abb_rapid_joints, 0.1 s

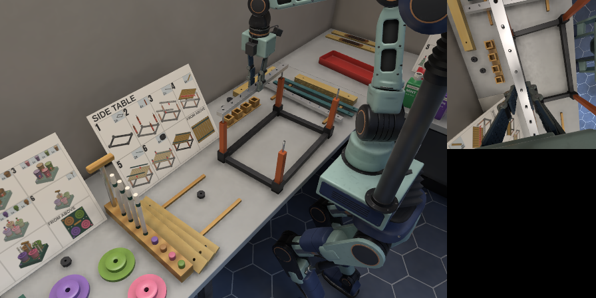R joints 51 16 67 103 -16 72 108, 448 45 233, 0 -1 -100, -100 -5 0, 23. Torso joints 275. Base. Camera -172 908 880, 49 -55 -67, -75 -67 0
MoveAbsJ [50.8,15.8,67.4,103.1,-16.1,71.5,108.3], vmax, fine, tool0;
g_MoveTo 23.2;
Set_torso [275.5];
Set_base [0.0,0.0,0.0];

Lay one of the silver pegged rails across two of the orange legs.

MoveAbsJ [49.6,16.4,66.8,103.1,-16.9,71.5,109.1], vmax, fine, tool0;
g_MoveTo 0.0;
